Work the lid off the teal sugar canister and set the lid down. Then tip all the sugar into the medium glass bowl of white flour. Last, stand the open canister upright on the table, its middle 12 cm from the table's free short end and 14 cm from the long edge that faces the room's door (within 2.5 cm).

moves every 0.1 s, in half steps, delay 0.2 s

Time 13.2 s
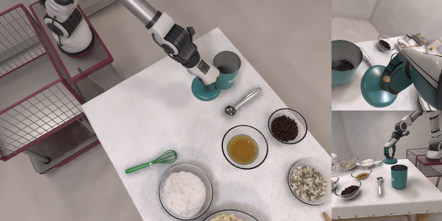C568 R514739367500600500584500446013t515531624i521559626m504560625r488553622e420640424

R489584489498520500500
R494566495498514500500
R496554498500510500500t501510497
R498538500500504500500t501511497
R498522500t501512496i500491497
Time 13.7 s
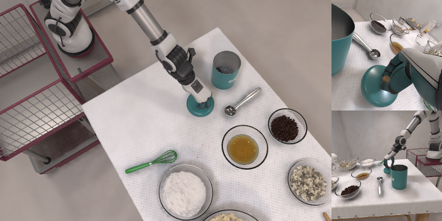C568 R511762363500600500574500432013t515532624i521559626m504560625r488553622e433648425

R498508500m500497499
hold
Rt501510497
Rt501509498i499492498m501498499
hold
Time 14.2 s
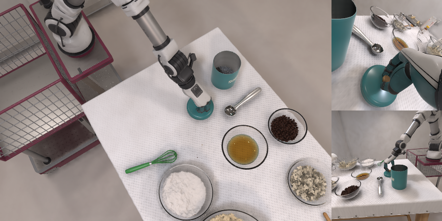C568 R511767363500600500573500432013t515532624i522559626m504560625r488553622e435650424

Ri499493498
Rt501502500i500505500m500502500r500501500
Rt500480503i501532500m499522502r499509502
Rt501452496i503557490m499548495r498541501
Rt503443488i502561483m500560486r499562492
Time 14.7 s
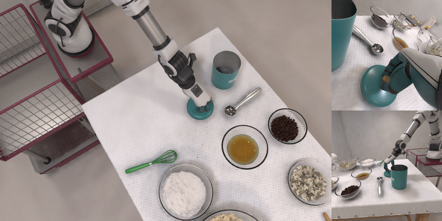C568 R511767363500600500573500432021t515529625i521566626m504565626r487555622e435650424

Rt499453482i498539484m501548482r500563482
Rt497474485r502540482
Rt498487491i498508495m500511493
Rr501507494
Ri500503497
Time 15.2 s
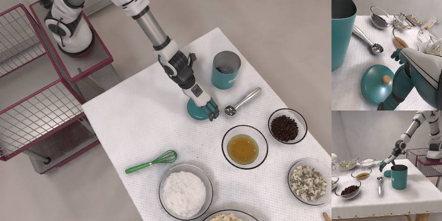C568 R511767363500600500573500432096t514465609i521628609m504630609r487629606e435650424

R496490502503502494500t501499498
R494474501510506483500
R492462503515510473500
R489458505517512468500
R491460511517512468500
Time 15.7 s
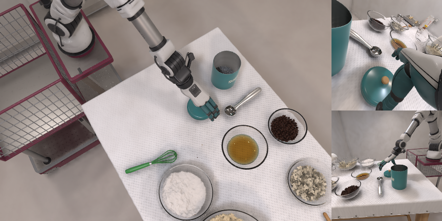C568 R511763363511599506570496428096t516464606i521630607m504631608r487631604e428647418

R491462513517512470500
R490464517517512468500
R492468519517510468500
R492470523519510468500
R491472527519510468500
